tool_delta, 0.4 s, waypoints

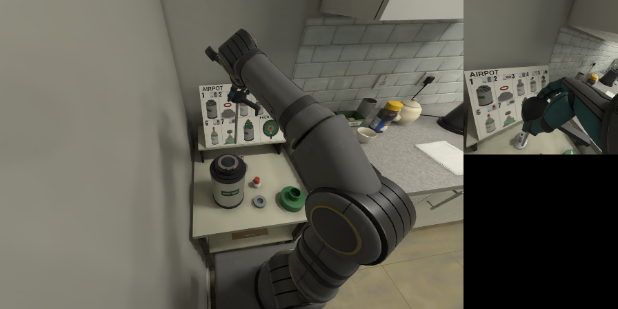R 19 234 507, -33 86 40, 71 -5 70, 51, tips 13 5 105, 18 68 105, 4 70 105. Base. Camera 1480, 0 71 71, 100 0 0

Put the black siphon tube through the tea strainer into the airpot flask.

R475417468470493551485t500513499i500491499m500494499 B500500500
